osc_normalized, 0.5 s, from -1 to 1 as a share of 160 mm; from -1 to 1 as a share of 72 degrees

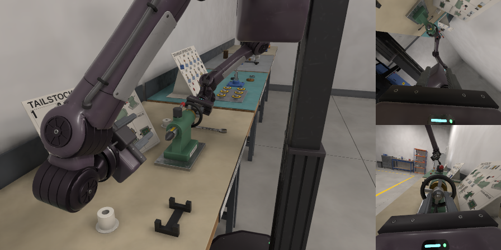R 296 -63 124, 8 100 0, 97 -8 24, 31. L 288 447 270, -9 -100 0, 71 -6 71, 40. Base. Camera 60 931 494, 23 -90 -38, -97 -25 0

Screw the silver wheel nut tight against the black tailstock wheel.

[-0.023, -0.133, 0.014, 0.000, 0.000, 0.000, 0.45, 0.000, 0.000, 0.000, 0.000, 0.000, 0.000, 0.28, 0.000, 0.000, 0.000]
